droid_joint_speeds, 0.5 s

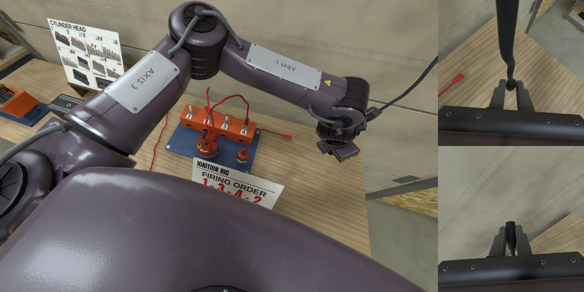R joints 127 63 -95 102 -70 -6 -18, 621 -295 1359, 79 9 -61, -30 -81 -50, 16. L joints 99 -8 -104 83 -49 -10 132, 477 -243 1062, 33 -45 -83, -76 -64 5, 18. Torso joints 825. Base. Camera 117 21 1517, 44 18 -88, 38 -93 0

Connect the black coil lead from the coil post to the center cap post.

[0.01, -0.04, 0.01, -0.02, -0.07, 0.03, 0.08, 1.00, 0.03, 0.08, 0.02, 0.11, 0.00, -0.03, -0.01, 1.00, 0.000, 0.000, 0.000, 0.000]
